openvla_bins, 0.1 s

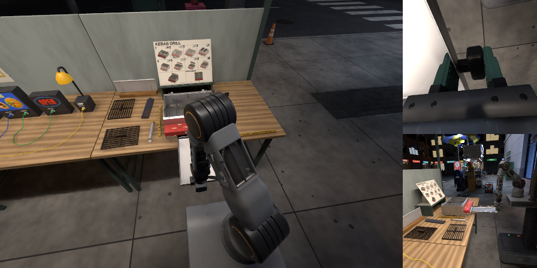R -7 269 778, -1 64 77, 14 76 -63, 38. Base. Head -8 50. Camera 802, 0 -64 -77

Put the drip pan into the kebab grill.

127 126 130 125 127 129 0 128 128 128 128 128
